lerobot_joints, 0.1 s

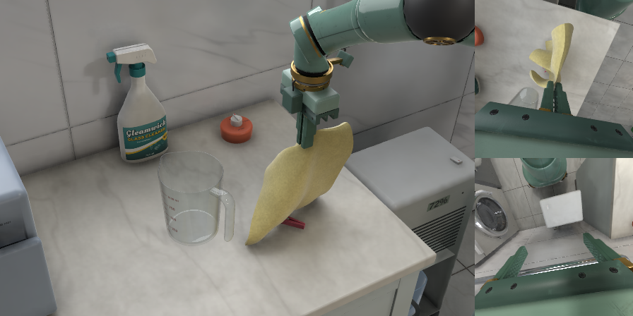R joints 122 8 -102 83 -96 104 -141, 457 6 1155, 0 0 -100, 0 100 0, 110. L joints 14 119 -38 113 126 -64 113, 303 530 1008, 0 0 -100, -100 0 0, 4. Torso joints 359. Camera -478 1116 1750, 67 -39 -63, -49 -87 1
{"right_j1.pos": 122.2, "right_j2.pos": 8.3, "right_j3.pos": -102.1, "right_j4.pos": 83.5, "right_j5.pos": -95.7, "right_j6.pos": 103.6, "right_j7.pos": -141.1, "right_grip.pos": 100, "left_j1.pos": 14.5, "left_j2.pos": 118.6, "left_j3.pos": -38.4, "left_j4.pos": 113.4, "left_j5.pos": 126.3, "left_j6.pos": -64.3, "left_j7.pos": 112.7, "left_grip.pos": 4, "t1.pos": 359.4}

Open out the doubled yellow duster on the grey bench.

{"right_j1.pos": 122.2, "right_j2.pos": 8.4, "right_j3.pos": -102.1, "right_j4.pos": 83.5, "right_j5.pos": -95.7, "right_j6.pos": 103.6, "right_j7.pos": -141.1, "right_grip.pos": 100, "left_j1.pos": 12.0, "left_j2.pos": 118.6, "left_j3.pos": -32.4, "left_j4.pos": 111.3, "left_j5.pos": 129.9, "left_j6.pos": -68.5, "left_j7.pos": 114.1, "left_grip.pos": 0, "t1.pos": 359.4}
